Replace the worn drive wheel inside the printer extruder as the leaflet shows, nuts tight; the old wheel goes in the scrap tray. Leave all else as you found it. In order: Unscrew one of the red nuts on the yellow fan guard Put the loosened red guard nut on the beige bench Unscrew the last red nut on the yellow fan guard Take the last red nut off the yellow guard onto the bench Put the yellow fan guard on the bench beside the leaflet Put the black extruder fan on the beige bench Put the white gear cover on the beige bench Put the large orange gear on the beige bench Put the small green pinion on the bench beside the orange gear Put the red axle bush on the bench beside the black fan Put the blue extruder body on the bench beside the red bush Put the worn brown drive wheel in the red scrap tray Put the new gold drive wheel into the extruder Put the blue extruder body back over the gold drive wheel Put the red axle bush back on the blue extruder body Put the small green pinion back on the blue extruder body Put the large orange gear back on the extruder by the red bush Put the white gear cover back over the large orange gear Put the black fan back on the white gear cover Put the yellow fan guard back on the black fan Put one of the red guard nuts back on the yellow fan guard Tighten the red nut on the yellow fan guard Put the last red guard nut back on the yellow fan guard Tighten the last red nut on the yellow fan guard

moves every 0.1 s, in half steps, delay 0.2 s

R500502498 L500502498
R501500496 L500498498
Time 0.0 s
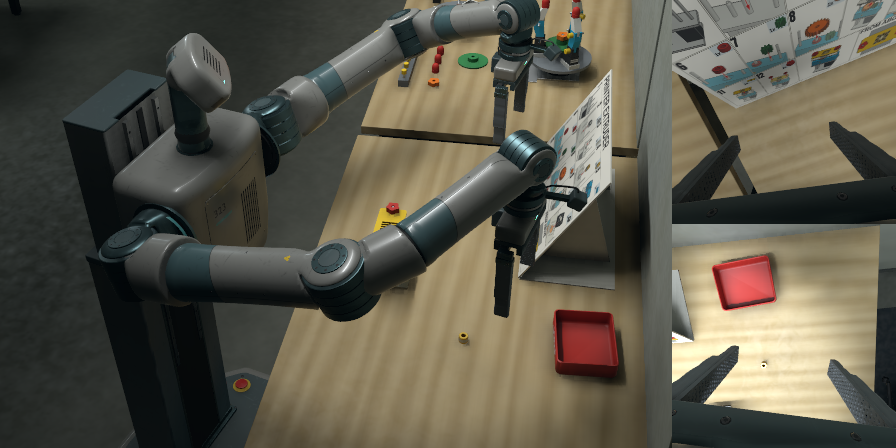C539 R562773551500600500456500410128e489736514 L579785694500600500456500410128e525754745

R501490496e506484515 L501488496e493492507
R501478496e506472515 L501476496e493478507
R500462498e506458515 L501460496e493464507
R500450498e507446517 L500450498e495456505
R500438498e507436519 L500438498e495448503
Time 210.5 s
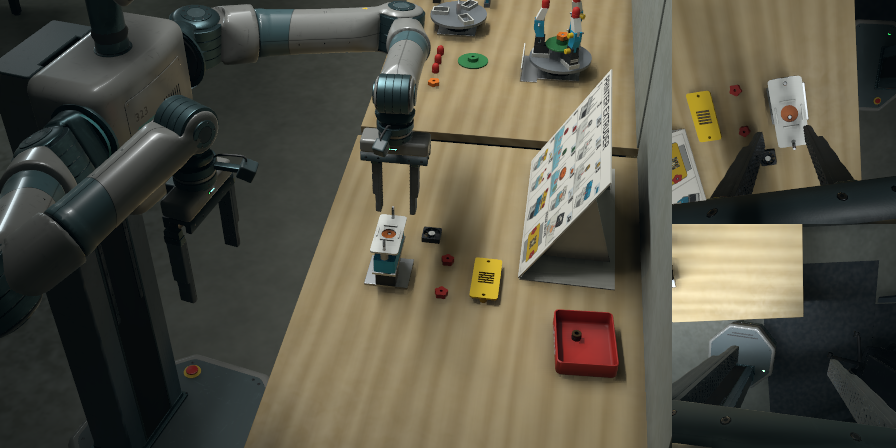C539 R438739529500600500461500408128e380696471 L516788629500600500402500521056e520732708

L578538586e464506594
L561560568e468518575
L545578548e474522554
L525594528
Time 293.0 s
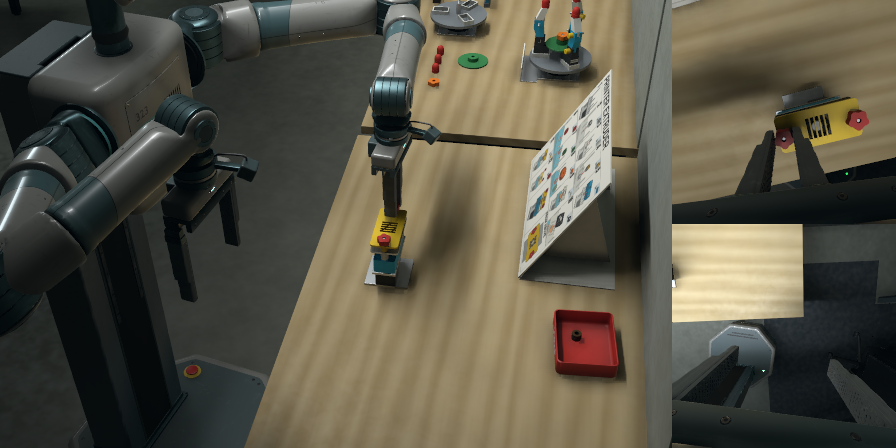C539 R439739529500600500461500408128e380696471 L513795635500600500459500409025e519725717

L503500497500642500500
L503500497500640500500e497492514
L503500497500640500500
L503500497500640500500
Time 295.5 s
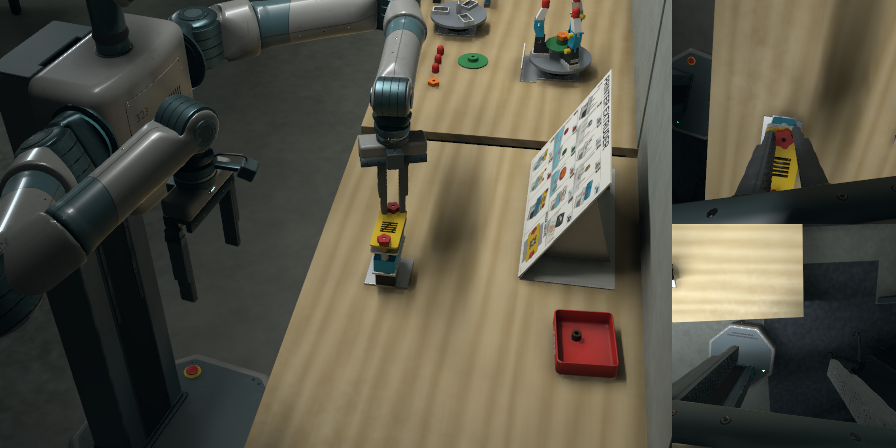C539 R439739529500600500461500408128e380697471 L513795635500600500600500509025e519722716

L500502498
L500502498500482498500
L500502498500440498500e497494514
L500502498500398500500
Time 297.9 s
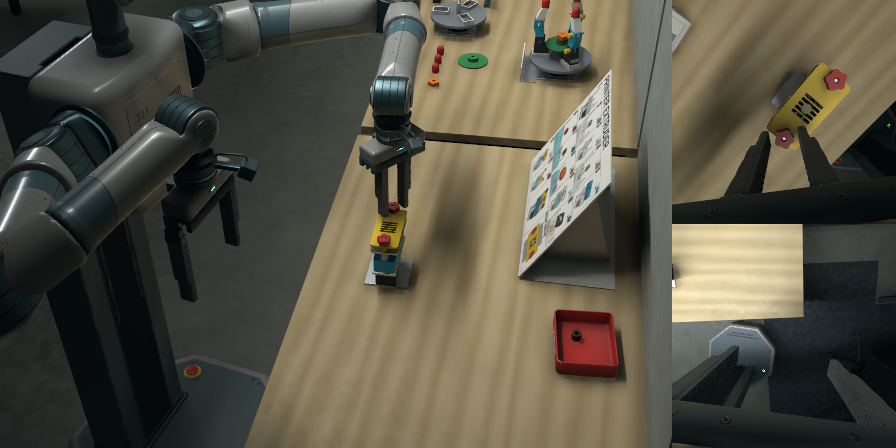C539 R438739529500600500461500408128e380697471 L513795635500600500426500433039e518724717

L501502496500360500500
L500502498500360500500e495506513
L500502498500360500500
L502502498500360500500e495502513
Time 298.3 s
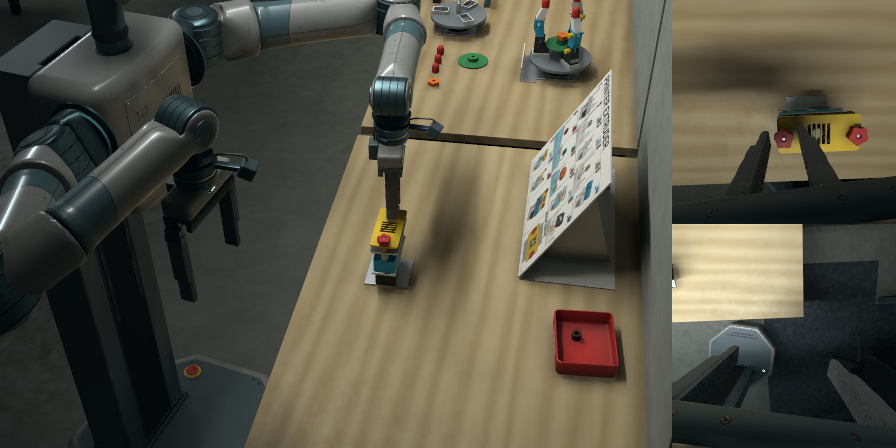C539 R438739529500600500461500408128e380696471 L513795634501600500499500400039e518725717

L503502497500368500500
L501502496498406500500
L501502496498450500500
hold
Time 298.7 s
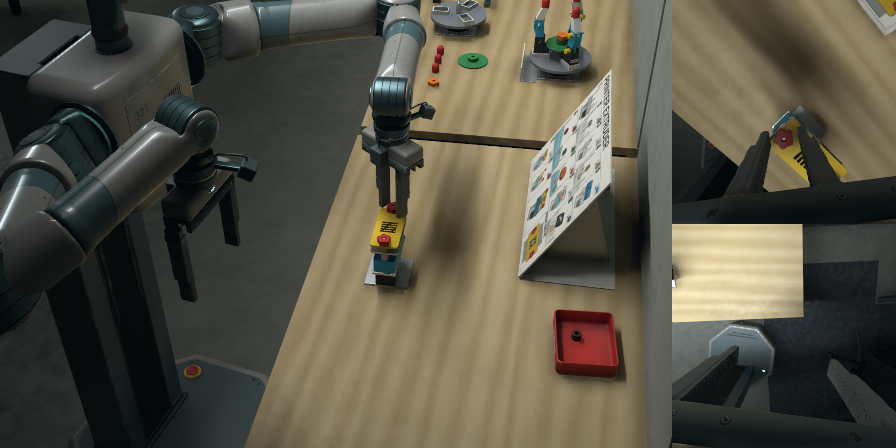C539 R439739529500600500461500408128e380696471 L513795635500600500573500431039e518726716

hold
hold
L500502498502500500475
hold
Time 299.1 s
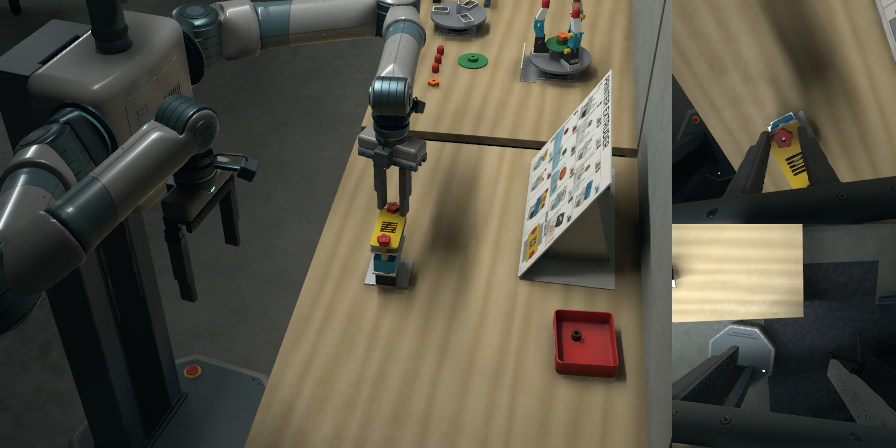C539 R438739529500600500461500408128e380696471 L513795634501600500586499449039e518726717

hold
hold
L501502496500508502500
L501502496500546502500
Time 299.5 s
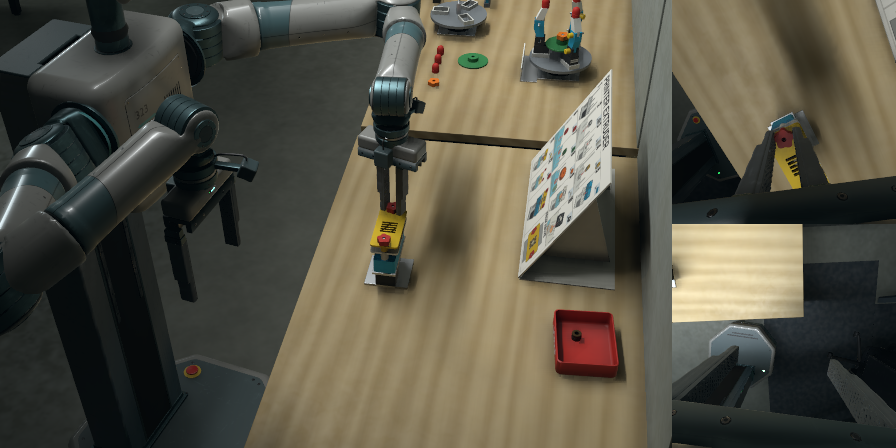C539 R439739529500600500461500408128e380696471 L513795635501600500586500449025e518726717

L501502496502590502500
L501502496502624502500
L501502496502636502500e497492514
L501502496502640502500
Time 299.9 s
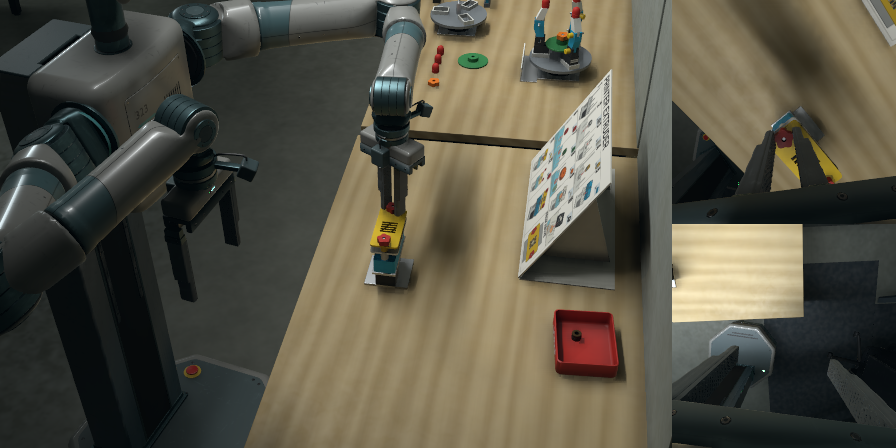C539 R438739529500600500461500408128e380696471 L513795635500600500573500431025e518727717

L500502498502640502500
L500502498502640502500
L500502498502640502500e497490514
L500502498500640500500
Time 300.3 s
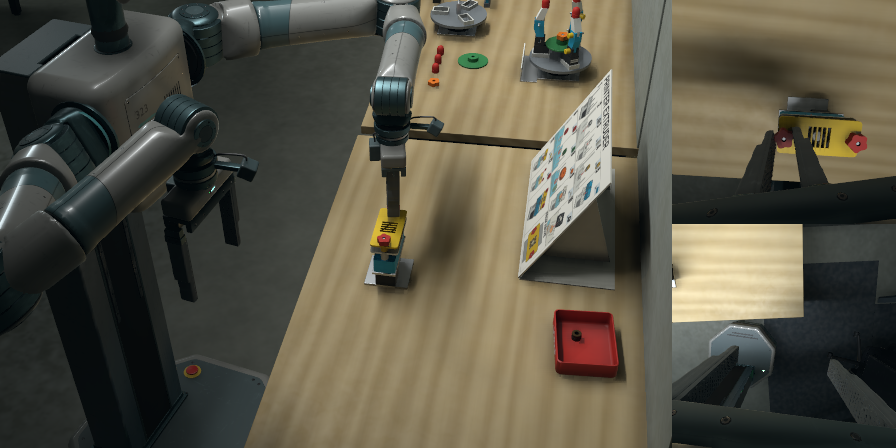C539 R439739529500600500461500408128e380696471 L513795634500600500490500401025e518726717

L500502498500642500500
L500502498500642500500
L501502496500640500500
L501502496500640500500e497492516
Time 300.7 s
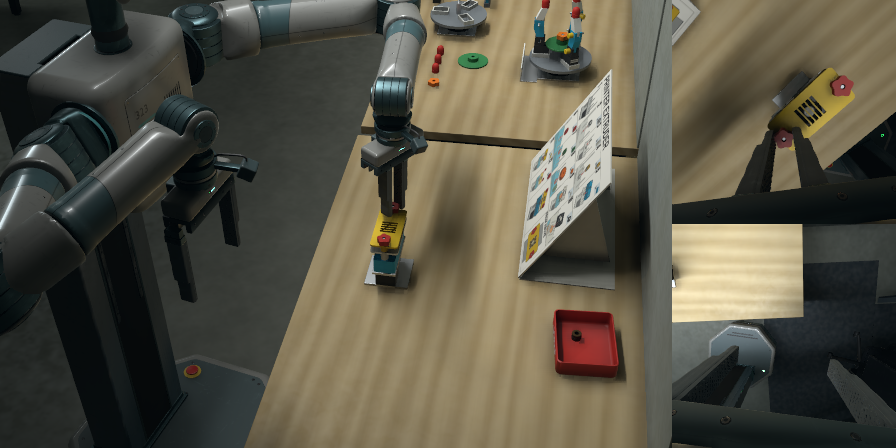C539 R438739529500600500461500408128e380696471 L513795634500600500420500440025e519724717

L503502497500640502500
L503502497500640502500
L503502497500640502500
L503502497500640502500e495496513
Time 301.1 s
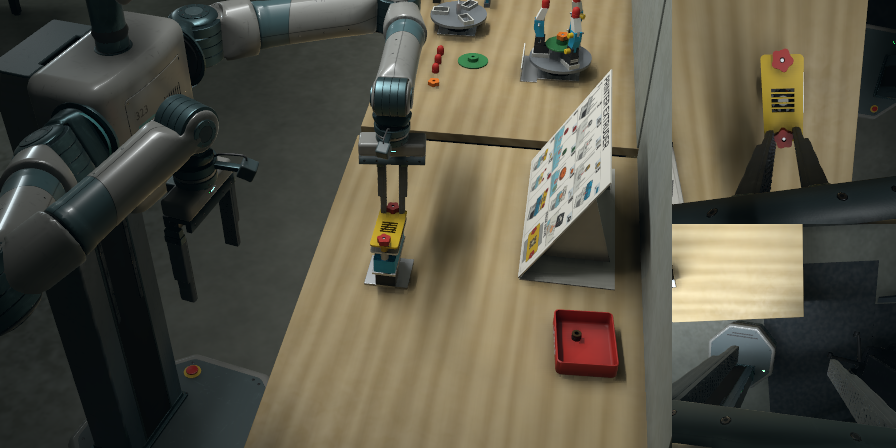C539 R438739529500600500461500408128e380696471 L513795634500600500400500509025e519724716

L503502497500642502500
L503502497500642502500
L503502497500640502500
L503502497500640502500e497490516
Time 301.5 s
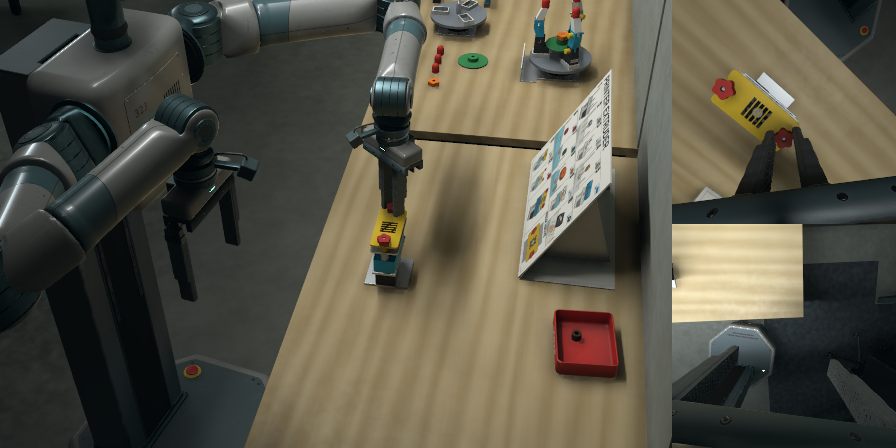C539 R439739529500600500461500408128e380695471 L513795635500600500448500585025e519723716

L503502497500640502500
L503502497500640500500
L503502497498640500500
L503502497498640502500
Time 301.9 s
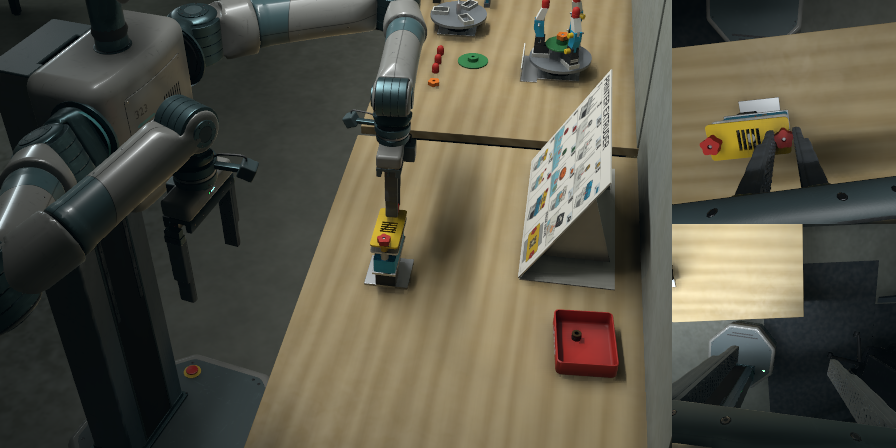C539 R438739529500600500461500408128e380696471 L513795635499600501527500596025e519722716

L503502497498640502500e495496515
L501502496498640502500
L501502496500608502500
L501502496500564502500
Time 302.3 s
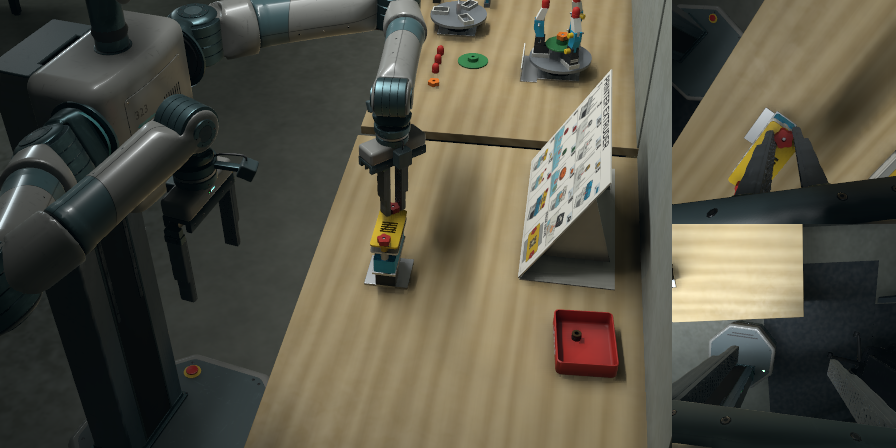C539 R438739529500600500461500408128e380696471 L513795635500600501589500545025e519722716

hold
hold
hold
L501502496500500502514
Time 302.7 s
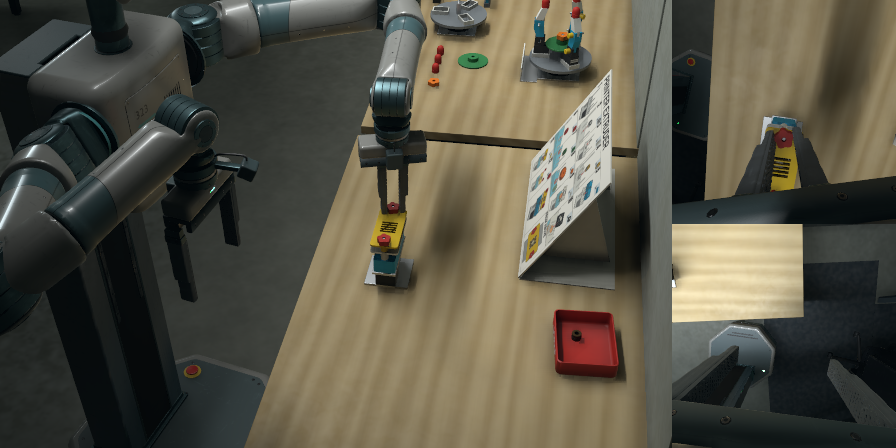C539 R439739529500600500461500408128e380696471 L513795635500600501600500509025e519721716

hold
hold
hold
L502502498500498500500
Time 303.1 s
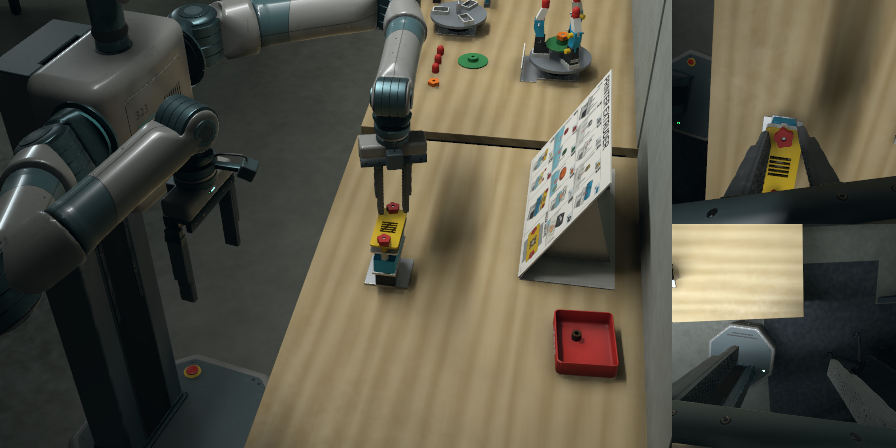C539 R439739529500600500461500408128e380696471 L513795634500600501600500508039e519721716

L502502498500466500500
L500502498500422500500e495498513
L501502496500384500500
L501502496500366500500
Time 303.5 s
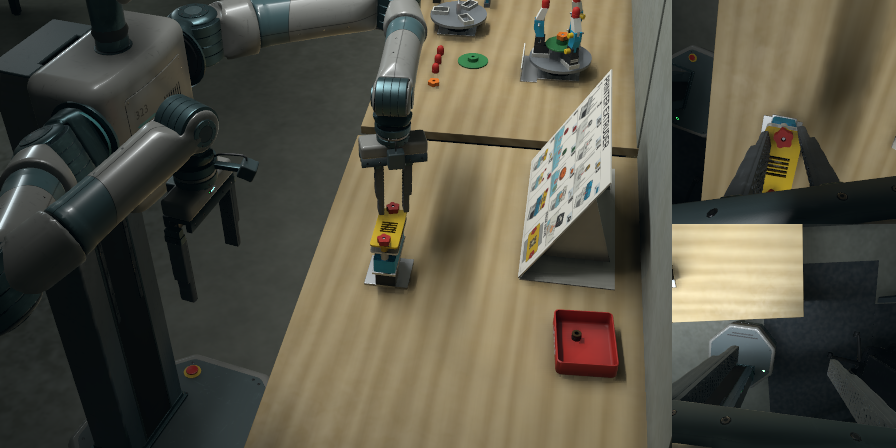C539 R438739529500600500461500408128e380696471 L513795634500600500598500518039e519722716

L501502496502362500500
L500502498502360500500e496504511
L500502498502360500500
L502502498502360498500
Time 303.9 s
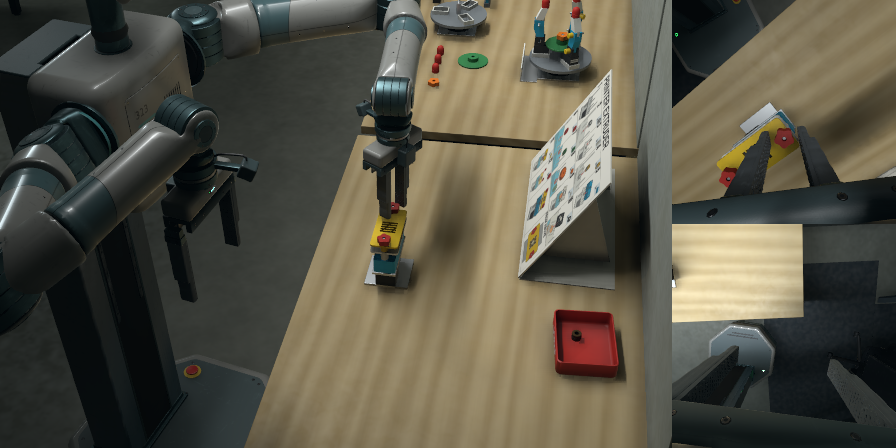C539 R438739529500600500461500408128e380696471 L513795634499600500558500581039e519722717

L502504498502360498500e497502514
L502502498502360498500
L501502496500360500500
L501500496500360500500
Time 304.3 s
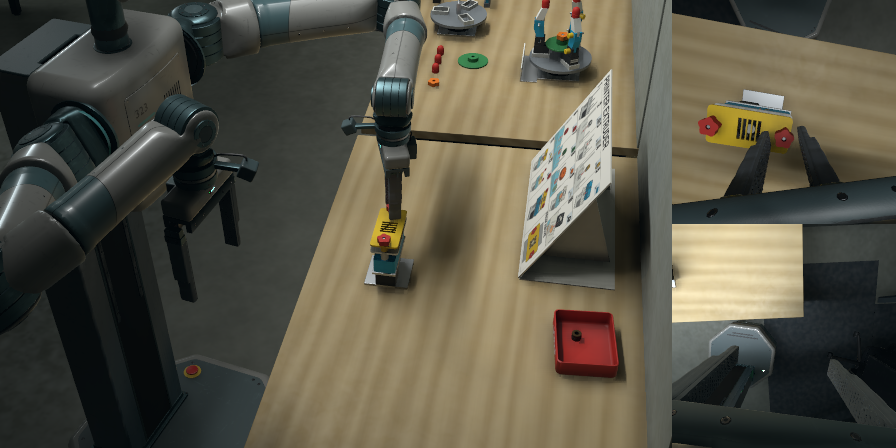C539 R438739529500600500461500408128e380696470 L513795635499600500479499598039e519723716

L500502498500360500500
L500502498502360500500e496504511
L500502498502360500500
L501502496502360500500
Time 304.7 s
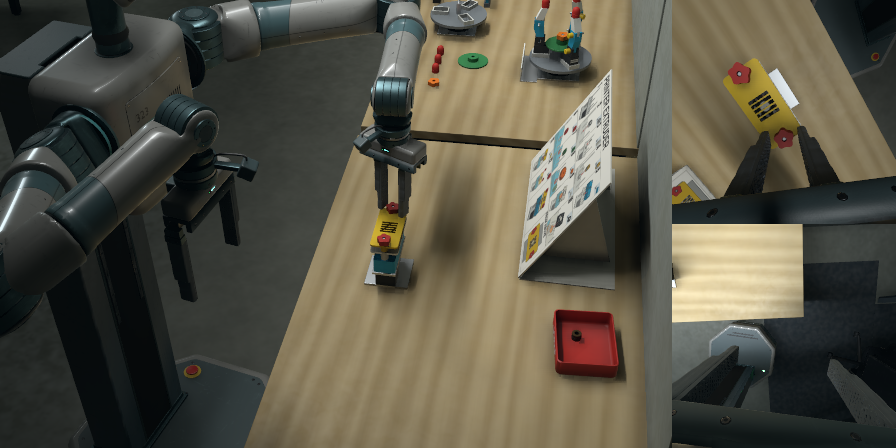C539 R438739529500600500461500408128e380697471 L513795635500600500414500551039e519724717

L501504496502360500500e496504511
L501502496502360500500
L503502497500360500500
L500502498500360498500e495504513
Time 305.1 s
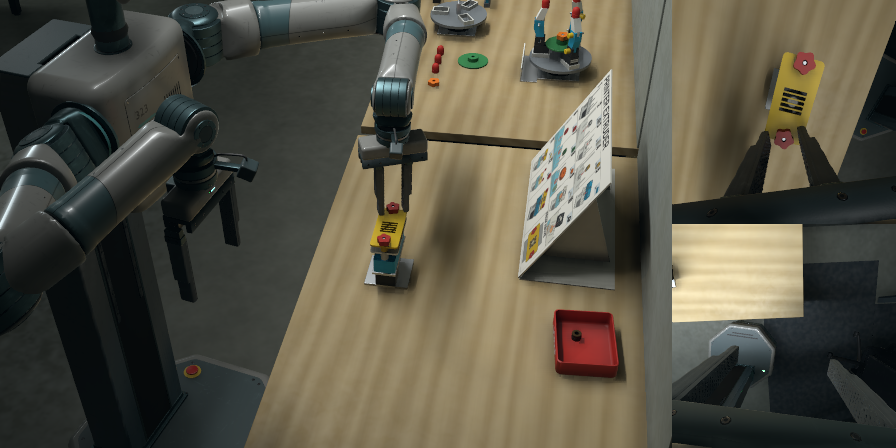C539 R438739529500600500461500408128e380696471 L513795634499600500404499471039e519725717

L502502498500360498500
L500502498502360500500
L501502496502360500500e497502516
L500502498502360500500
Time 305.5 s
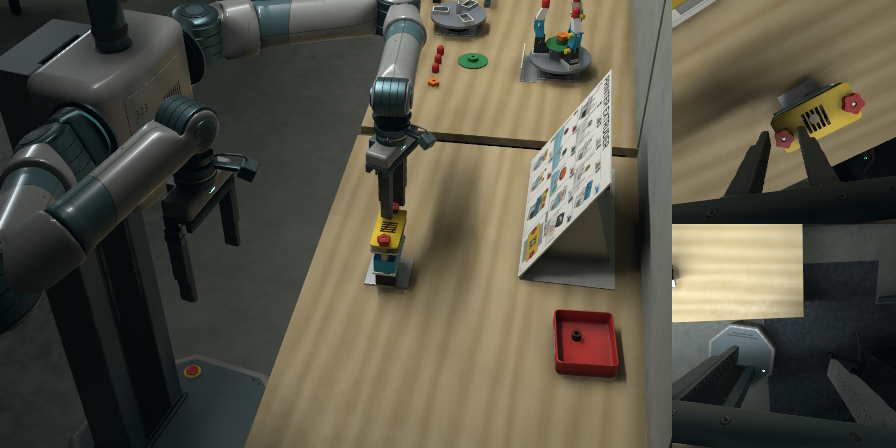C539 R438739529500600500461500408128e380696471 L513795635500600500447500415039e518725717

L501502496500360500500
L500502498500360500500
L500502498500360500500e494504517
L502502498500382500500
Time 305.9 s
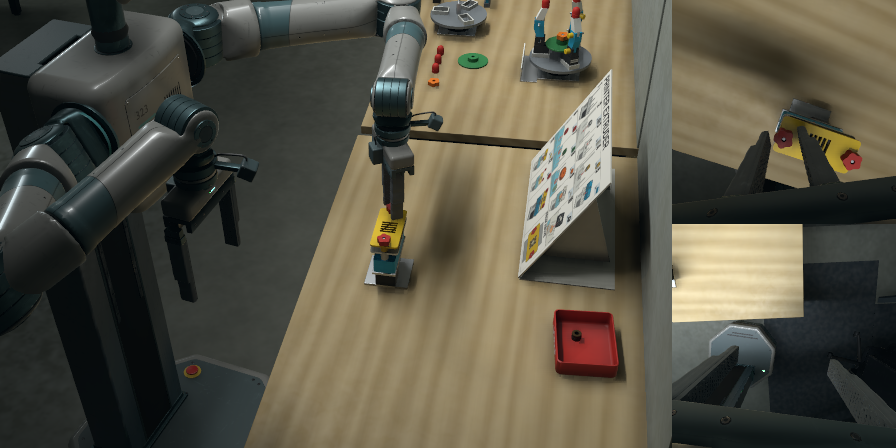C539 R438739529500600500461500408128e380696471 L513795634500600501527501404039e519726716

L503502497500424500500
hold
hold
hold
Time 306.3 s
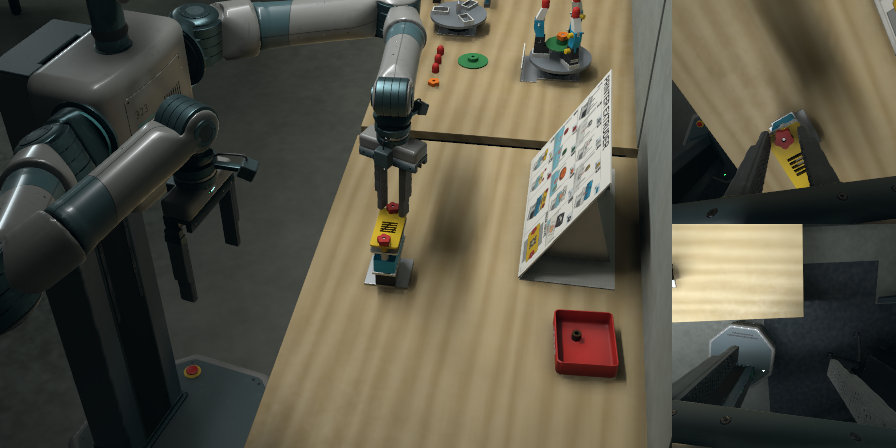C539 R439739529500600500461500408128e380696471 L513795635499600500584501446039e518727717

hold
L500502498500500500475
hold
hold
hold
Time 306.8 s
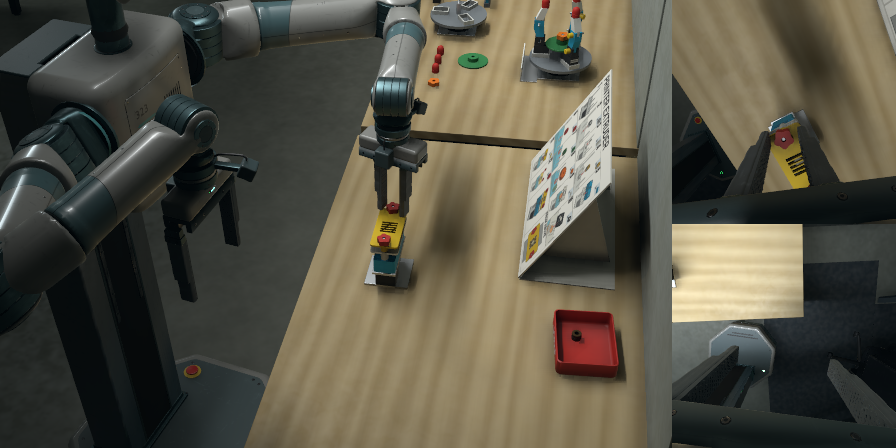C539 R438739529500600500461500408128e380696471 L513795635499600500585500448027e518727717

L501502496500522500500
L503502497500564498500
L503502497500606498500
L503502497500628498500e497490514
